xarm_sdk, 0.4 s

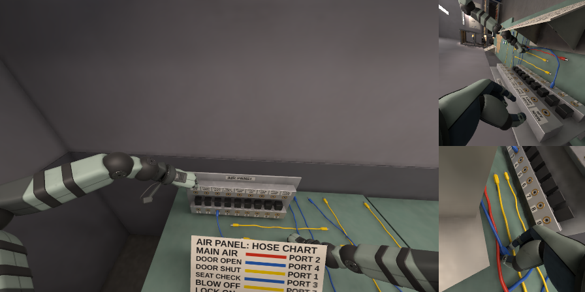R 442 -286 834, 0 -8 -100, 83 55 -5, 3, tips 13 27 105, 13 48 106, 5 38 53, -9 36 47. L 506 161 1134, 50 0 -86, -1 100 0, 16, tips 12 -19 104, 13 -60 106, 5 -36 62, -9 -34 55. Base. Camera 142 9 1593, 81 9 -58, 11 -99 0
right.set_servo_cartesian([441.7, -286.1, 833.7, -177.2, 3.9, 123.6])
right.set_gripper_position(35)
right.move_thumb(12.5, 26.7, 104.9)
right.move_index(13.2, 47.5, 106.0)
right.move_middle(5.5, 37.6, 53.2)
right.move_ring(-8.6, 36.0, 47.4)
left.set_servo_cartesian([506.0, 161.0, 1133.6, -179.9, 30.1, -179.6])
left.set_gripper_position(172)
left.move_thumb(12.0, -19.3, 104.2)
left.move_index(12.9, -60.0, 105.6)
left.move_middle(5.3, -36.4, 62.4)
left.move_ring(-8.8, -33.7, 55.0)
base.move(0.0, 0.0, 0.0)

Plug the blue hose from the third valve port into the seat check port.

right.set_servo_cartesian([445.1, -289.1, 840.0, -177.2, 3.9, 123.6])
right.set_gripper_position(0)
right.move_thumb(13.6, 44.5, 99.0)
right.move_index(15.6, 30.9, 99.3)
right.move_middle(5.5, 37.6, 53.1)
right.move_ring(-8.6, 35.9, 47.4)
left.set_servo_cartesian([506.2, 161.1, 1133.5, -179.9, 30.1, -179.6])
left.set_gripper_position(171)
left.move_thumb(12.2, -20.0, 104.3)
left.move_index(12.8, -59.6, 105.5)
left.move_middle(5.2, -36.6, 62.3)
left.move_ring(-8.8, -33.6, 54.6)
